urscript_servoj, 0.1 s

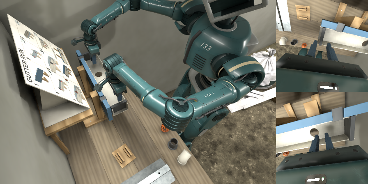R joints 94 38 -97 73 -87 81 20, 582 -245 265, 8 2 -100, 25 -97 0, 20. L joints 99 21 -95 85 -81 89 78, 495 62 314, -1 -1 -100, 26 -97 1, 32. Torso joints 483. Base. Camera 533 585 1043, -15 -58 -80, -97 24 0
servoj([1.6339, 0.6596, -1.6992, 1.2674, -1.5231, 1.4198, 0.3497]) # right
rq_move(209) # right
servoj([1.7288, 0.3695, -1.6543, 1.4777, -1.4127, 1.5528, 1.3660]) # left
rq_move(181) # left
set_torso([0.483])
set_base([0.000, 0.000, 0.0000])

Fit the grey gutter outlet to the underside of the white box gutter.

servoj([1.6228, 0.6581, -1.7089, 1.2652, -1.5261, 1.4016, 0.3485]) # right
servoj([1.7156, 0.3695, -1.6633, 1.4802, -1.4231, 1.5379, 1.3673]) # left
set_torso([0.505])
set_base([0.000, 0.000, -0.0001])
